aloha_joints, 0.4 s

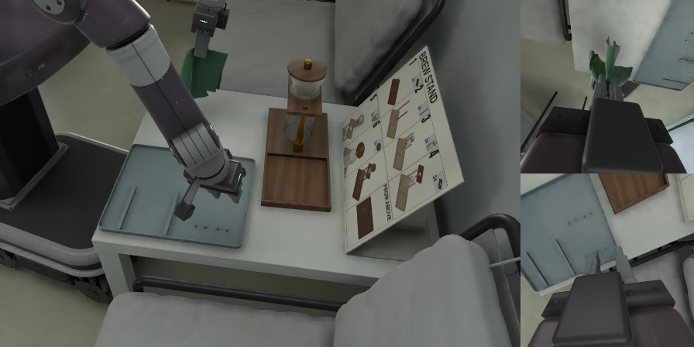R joints 1 49 26 75 47 32 -133, 528 -109 138, 10 39 -92, 99 1 11, 30. L joints 4 38 -5 134 1 23 9, 331 206 217, -17 -2 -98, 24 -97 -3, 8. Torso joints 482. Base. Camera 743 -652 844, -18 65 -74, 94 34 6
[0.068, 0.665, -0.089, 2.337, 0.011, 0.400, 0.164, 0.08, 0.014, 0.863, 0.462, 1.307, 0.813, 0.563, -2.322, 0.32, 0.482, 0.000, 0.000, 0.000]

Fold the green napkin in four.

[0.068, 0.666, -0.089, 2.336, 0.011, 0.400, 0.164, 0.08, 0.015, 0.863, 0.462, 1.307, 0.813, 0.563, -2.323, 0.32, 0.482, 0.000, 0.000, 0.000]
